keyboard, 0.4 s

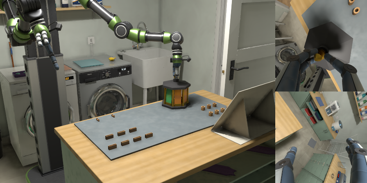R -333 225 1095, 40 59 -70, -6 -74 -67, 126, tips 0 -75 146, 12 74 147, -12 74 147. L 236 513 1805, 2 94 33, -4 33 -94, 16, tips 0 16 145, 12 -17 147, -12 -16 147. Base. Camera 1573, -1 32 95, 100 2 0

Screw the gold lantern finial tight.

L> a4 f1 w3 e49 x15 thumb 0 -3 -2 index 0 3 -2 middle 0 4 -1
